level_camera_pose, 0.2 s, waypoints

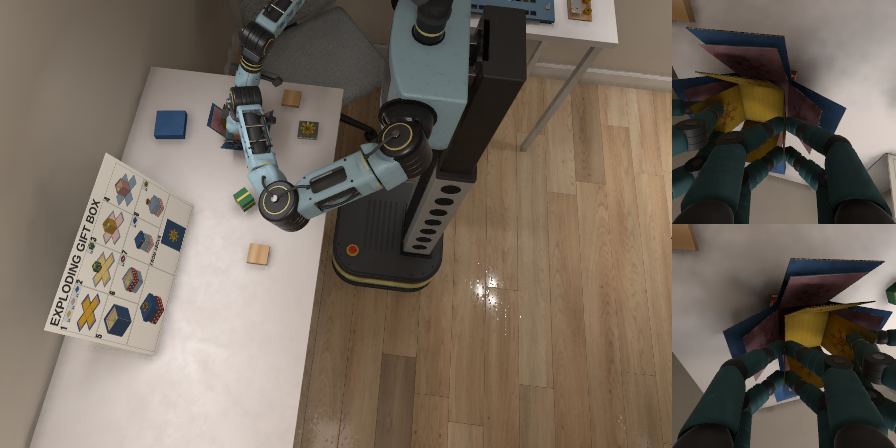R -242 1214 850, -31 93 -21, -7 -24 -97, 0, tips 18 -5 131, 19 6 130, -19 6 130, -19 -5 130. L -251 1210 759, -27 94 22, -6 22 -97, 0, tips 19 6 130, 19 -5 130, -19 -6 130, -19 5 130. Base. Camera 2118, 2 93 37, 100 -2 0
R440803463469593479493476403000t500500500i500500500m500500500r500500500 L437803440473594522494522403000t500500500i500500500m500500500r500500500 B500500500

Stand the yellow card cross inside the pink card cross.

R440804463t500513494i500479488m500482489r500518489 Lt500489495i500516491m500520488r501479487
